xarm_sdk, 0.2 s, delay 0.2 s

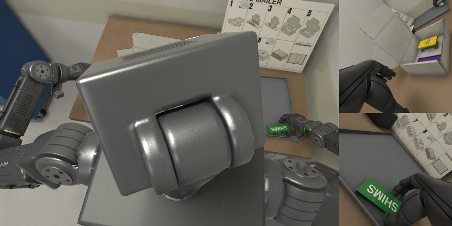R 398 -429 816, 0 0 -100, 96 27 0, 31, tips 13 17 104, 20 60 105, 6 61 105, -8 33 50, -18 33 45. L 398 367 954, 12 -12 -98, -70 69 -17, 81, tips 13 7 104, 17 -86 105, 4 -87 105, -11 -86 103, -23 -86 87. Base. Camera 3 9 1652, 41 6 -91, 16 -99 1
right.set_servo_cartesian([398.2, -429.4, 816.1, 180.0, -0.1, 105.8])
right.set_gripper_position(324)
right.move_thumb(12.7, 17.5, 104.3)
right.move_index(20.4, 60.4, 105.4)
right.move_middle(5.6, 61.1, 104.9)
right.move_ring(-7.8, 33.4, 49.5)
right.move_little(-17.6, 32.9, 44.7)
left.set_servo_cartesian([397.6, 367.1, 953.8, -170.0, 0.1, -134.8])
left.set_gripper_position(850)
left.move_thumb(12.6, 7.3, 104.3)
left.move_index(17.2, -85.8, 105.3)
left.move_middle(3.6, -86.5, 105.0)
left.move_ring(-10.9, -86.3, 102.5)
left.move_little(-23.3, -86.0, 86.8)
base.move(0.0, 0.0, 0.0)

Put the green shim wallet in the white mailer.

right.set_servo_cartesian([394.7, -429.6, 841.3, 180.0, 0.0, 105.8])
right.set_gripper_position(169)
right.move_thumb(14.7, 38.4, 98.4)
right.move_index(19.1, 49.6, 103.1)
right.move_middle(5.0, 52.0, 102.2)
right.move_ring(-8.3, 33.9, 48.6)
right.move_little(-17.6, 33.4, 43.7)
left.set_servo_cartesian([397.4, 367.1, 953.9, -170.0, 0.1, -134.8])
left.set_gripper_position(844)
left.move_thumb(12.2, 7.0, 104.2)
left.move_index(17.2, -85.7, 105.4)
left.move_middle(3.5, -86.7, 105.0)
left.move_ring(-10.9, -86.0, 102.5)
left.move_little(-23.2, -86.0, 86.8)
base.move(0.0, -0.1, 0.0)
